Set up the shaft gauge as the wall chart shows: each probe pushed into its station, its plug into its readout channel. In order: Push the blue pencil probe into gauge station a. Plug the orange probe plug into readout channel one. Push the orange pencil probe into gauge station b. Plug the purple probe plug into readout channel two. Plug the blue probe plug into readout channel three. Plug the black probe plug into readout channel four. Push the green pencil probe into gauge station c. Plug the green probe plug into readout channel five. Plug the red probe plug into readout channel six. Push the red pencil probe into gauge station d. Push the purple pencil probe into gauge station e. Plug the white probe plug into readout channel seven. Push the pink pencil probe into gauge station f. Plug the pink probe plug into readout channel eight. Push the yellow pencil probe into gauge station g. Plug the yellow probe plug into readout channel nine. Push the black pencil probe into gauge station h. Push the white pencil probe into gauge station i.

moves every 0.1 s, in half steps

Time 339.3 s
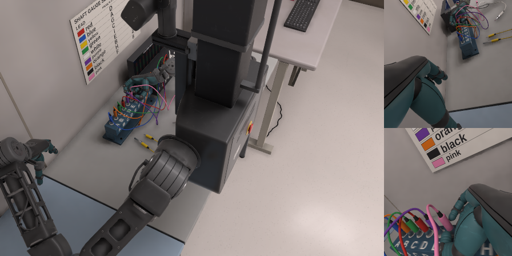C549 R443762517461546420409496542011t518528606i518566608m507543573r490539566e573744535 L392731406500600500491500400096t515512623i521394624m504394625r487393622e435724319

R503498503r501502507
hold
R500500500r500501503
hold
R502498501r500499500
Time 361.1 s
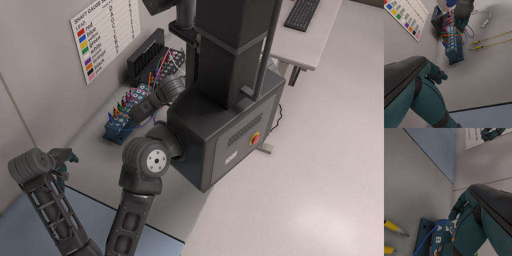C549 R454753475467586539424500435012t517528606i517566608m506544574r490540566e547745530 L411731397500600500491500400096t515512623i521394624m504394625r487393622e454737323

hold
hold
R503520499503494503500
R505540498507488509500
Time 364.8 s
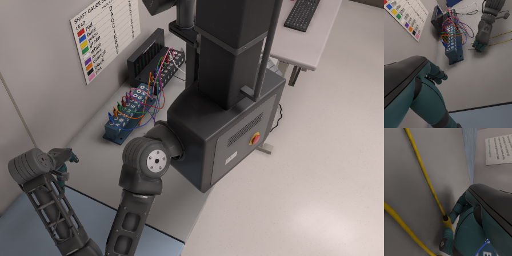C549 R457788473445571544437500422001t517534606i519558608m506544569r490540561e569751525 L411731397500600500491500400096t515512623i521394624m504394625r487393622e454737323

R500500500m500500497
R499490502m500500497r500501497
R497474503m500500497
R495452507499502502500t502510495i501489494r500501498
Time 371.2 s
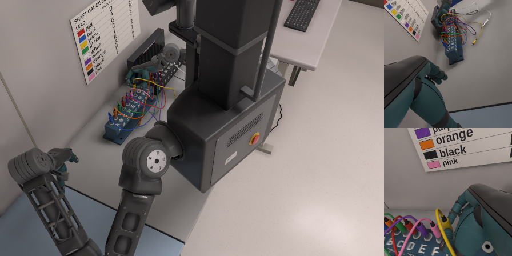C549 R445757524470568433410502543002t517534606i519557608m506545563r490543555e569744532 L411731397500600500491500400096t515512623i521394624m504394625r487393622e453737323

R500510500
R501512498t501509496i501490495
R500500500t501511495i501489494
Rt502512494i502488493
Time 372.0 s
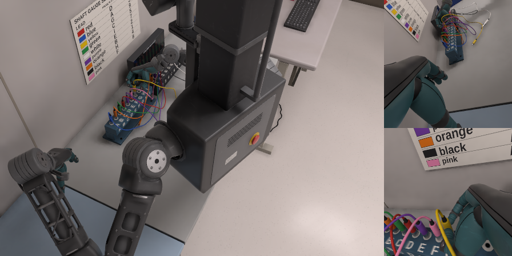C549 R445758524470568433410502543002t517534607i518557609m506545563r490543555e569745532 L411731397500600500491500400096t515512623i521394624m504394625r487393622e453737323

Rt502513493i503486492
Rt502515492i503485491
Rt503517491i504483489
Rt503518490i504482488
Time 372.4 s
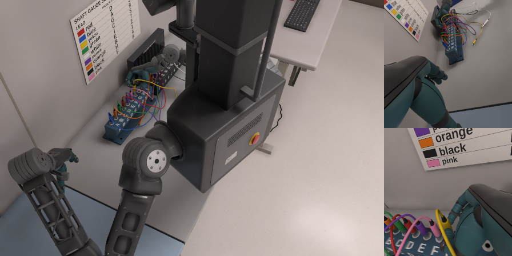C549 R445758524470568433410502543001t516534607i519557609m506545563r490543555e569745532 L411731397500600500491500400096t515512623i521394624m504394625r487393622e453737323

R500500500
R500506500
R502510501t503515492i503485490
R502514501t502511494i502488492
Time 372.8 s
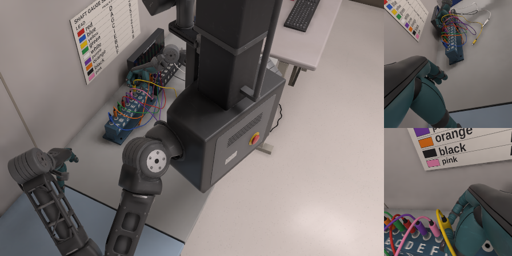C549 R445758524469568433410501543002t517534607i519557609m506545563r490543555e569745532 L411731397500600500491500400096t515512623i521394624m504394625r487393622e453737323

R501516498t502513493i502486491
R501516498t501515492i499486490
R499516497t502517491
R501520496t502518490i499484489
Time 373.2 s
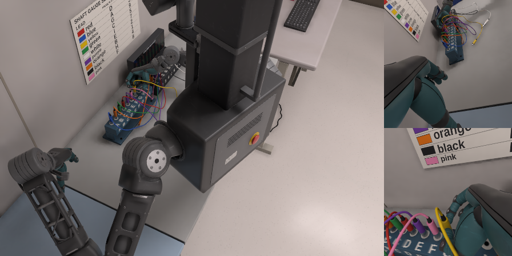C549 R445760524469568433410501543001t517534607i521556609m506545563r490543555e570745532 L411731397500600500491500400096t515512623i521394624m504394625r487393622e453737323

R503522497i501483489
R503524497
R503524497
R503524497
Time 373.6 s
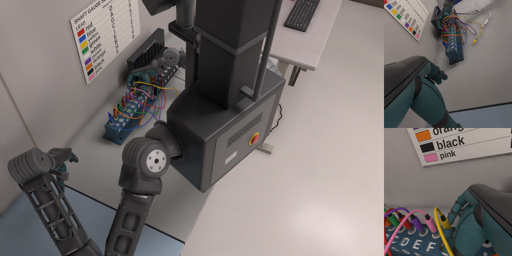C549 R445762524469568433410501543002t517534607i519556609m506545563r490543555e570746531 L411731397500600500491500400096t515512623i521394624m504394625r487393622e453737323

R503522497499500497500
hold
R504518495
hold
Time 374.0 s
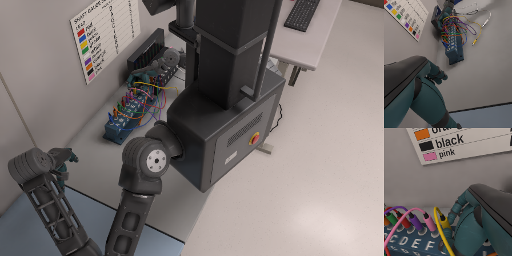C549 R445763525469567433410501543002t518533607i519556609m506545563r490543555e570746531 L411731397500600500491500400096t515512623i521394624m504394625r487393622e453737323

hold
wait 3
R504516495t501514493i502487492
Rt500505498i500495498
Rt500499500i500501500
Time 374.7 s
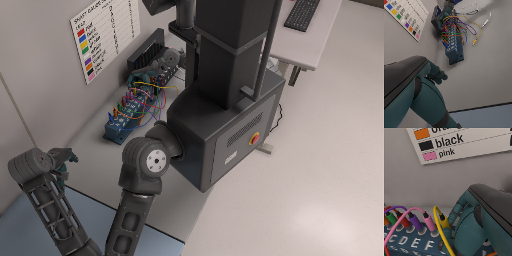C549 R445763525469568433410501543002t519534607i518557609m506545563r490543555e570746531 L411731397500600500491500400096t515512623i521394624m504394625r487393622e453737323

Rt499496501i500503500
Rt500494502i500505500
Rt499493501i499510499m500499505r500498504
Rt499497499i499509499m500499506r500497506
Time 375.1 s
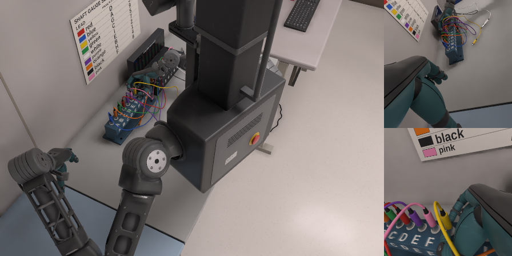C549 R445765524470568433410502543012t518527608i518565608m506544565r490542558e570746530 L411731397500600500491500400096t515512623i521394624m504394625r487393622e453737323

Rt499500498i499504499m500500506r500498508
R501498503m500500506r500499506
R507486516i500498500m500500505r500500506
R512472529500498500500m500500504r500500504
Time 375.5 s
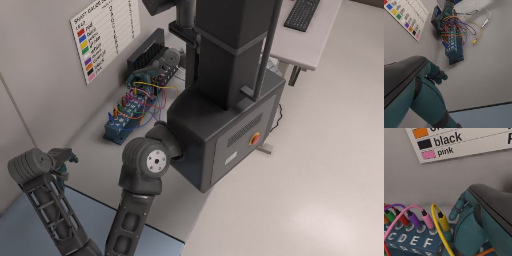C549 R446763526470568433410502543012t517528606i517567608m506544573r490540566e571746531 L411731397500600500491500400096t515512623i521394624m504394625r487393622e453737323

R522458532503496499500m500500502r500500501
R527452530506492496500
R526458517513482494500
R522468504517472494500
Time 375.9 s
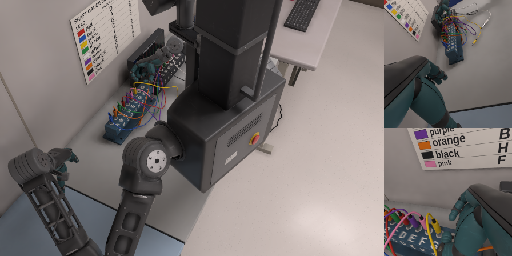C549 R452753531478573435406502534012t517528606i518566608m506544574r490540567e572740535 L411731397500600500491500400096t515512623i521394624m504394625r487393622e453737323

R519472497520468493500
R517472494522466494500
R517474490523468496500
R519476486520468497500
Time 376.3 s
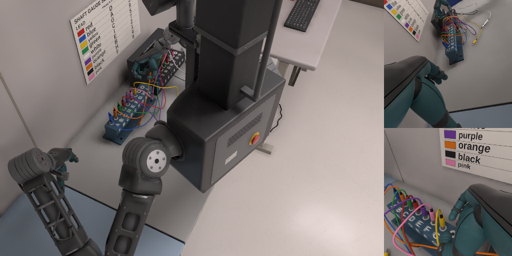C549 R456748530494582444401502513012t517528606i518566608m506544574r490540566e568735540 L411731397500600500491500400096t515512623i521394624m504394625r487393622e453737323

R519480480520468499500
R517482474522468500500
R514488469523468501500
R511494466523468503500
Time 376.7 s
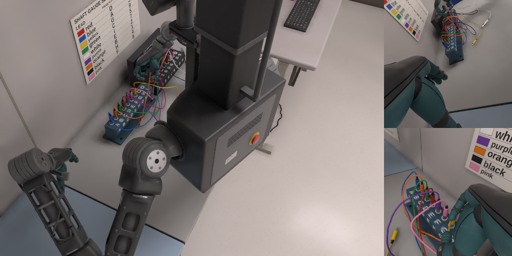C549 R461745524507592461401502486012t517528606i518566608m506544574r490540566e565732542 L411731397500600500491500400096t515512623i521394624m504394625r487393622e453737323

R508498464520468504500
R506502464519468506500
R504506463520468508500
R504508463520468508500
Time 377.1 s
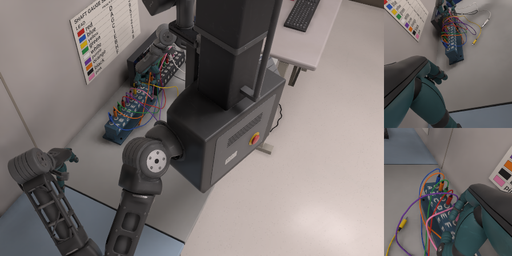C549 R462746517510597476406501465012t517528606i518566608m506544574r490540566e562731542 L411731397500600500491500400096t515512623i521394624m504394625r487393622e453737323

R504508463520468508500
R502508462520468510500
R503508465517468511500
R505510465516468513500
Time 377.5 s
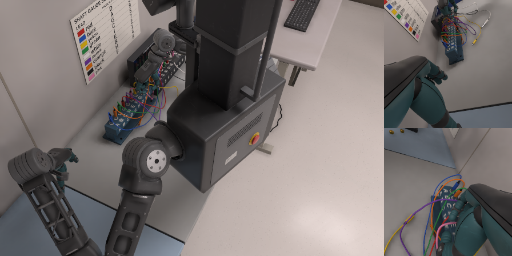C549 R462748509506600495419501441012t517528606i518566608m506544574r490540566e560732542 L411731397500600500491500400096t515512623i521394624m504394625r487393622e453737323

R505510465516470515500
R504510463516470515500
R504508463516468515500
R505510465515468517500
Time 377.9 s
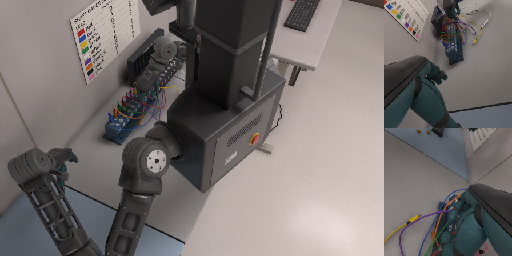C549 R463750502494600507435501424012t517528606i518566608m506544574r490540566e559733541 L411731397500600500491500400096t515512623i521394624m504394625r487393622e453737323

R507510466512468518500
R507510466510468517500
R505512465510468519500
R504514467509468521500
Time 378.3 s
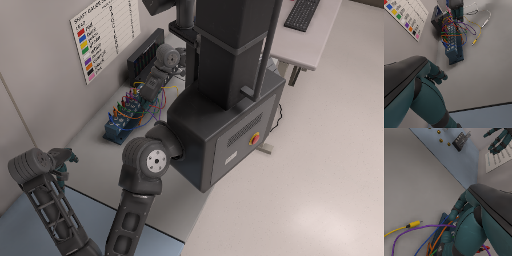C549 R463752495479597512452501412012t517528606i518566608m506544574r490540566e561735540 L411731397500600500491500400096t515512623i521394624m504394625r487393622e453737323

R506518470507468520500
R505520472507468520500
R503524475506468522500
R502526479504468521500
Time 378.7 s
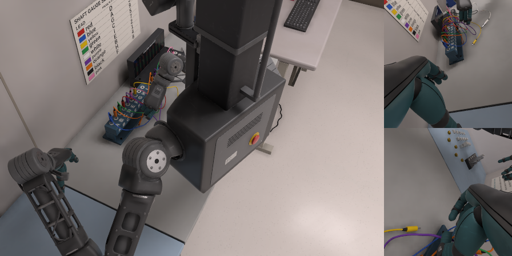C549 R464756489461591511475501403012t517528606i518566608m506544574r490540566e564737538 L411731397500600500491500400096t515512623i521394624m504394625r487393622e453737323

R503528482503468520500
R501532486502470522500
R500534489500470522500
R499534493500468522500
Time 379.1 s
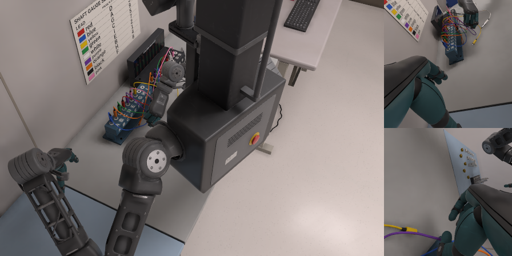C549 R463764485444583499501500400012t517528606i518566608m506544574r490540566e569740536 L411731397500600500491500400096t515512623i521394624m504394625r487393622e453737323

R497536497497468523500
R498536499496468522500
R497536501496468522500
R496534500496468522500
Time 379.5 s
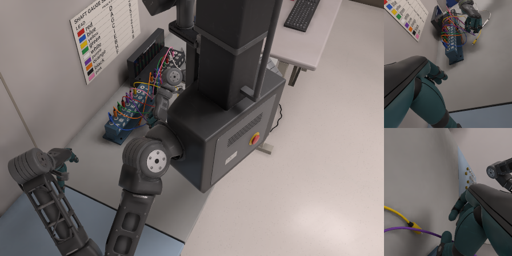C549 R462770485434573485522500403012t517528606i518566608m506544574r490540566e572743534 L411731397500600500491500400096t515512623i521394624m504394625r487393622e453737323

R496532500494470519500
R497528501493474517500
R497522501495480513500
R497516501496486509500
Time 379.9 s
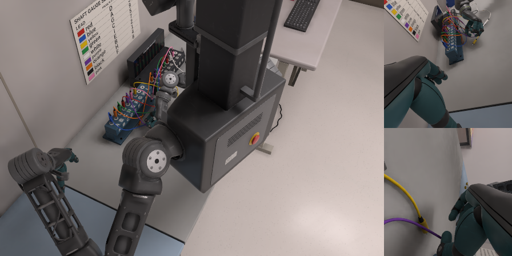C549 R461776484429562467542500409012t517528606i518566608m506544574r490540566e570746531 L411731397500600500491500400096t515512623i521394624m504394625r487393622e453737323

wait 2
R500500500500500500500
hold
R501502498t500501500
R504508495500502500500t500503499i500497499r500500499
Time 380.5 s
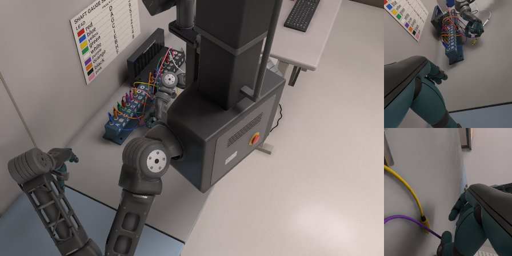C549 R461777484429561466543500410012t517528606i518566608m506544574r490540566e570746530 L411731397500600500491500400096t515512623i521394624m504394625r487393622e453737323

R507516492500504500500t500502500i500497500
R504524495t500503499i500496499m500500499r500500499
R499530502t500500501i500500501m500500501r500500501
R494530509t500502500i500497499m500500499r500500499
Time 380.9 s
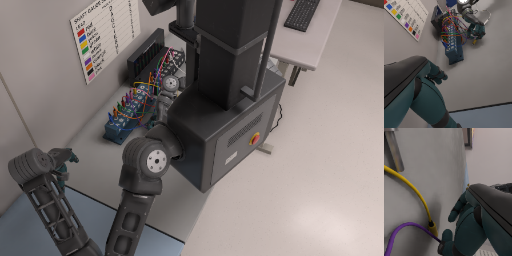C549 R462782483428561467542500409007t517531606i518563607m506543574r490540566e571748529 L411731397500600500491500400096t515512623i521394624m504394625r487393622e453737323

R496526511t500499501i500500501m500500501r500500501
R497522507
R499518504i500501500r500500501
R500512500
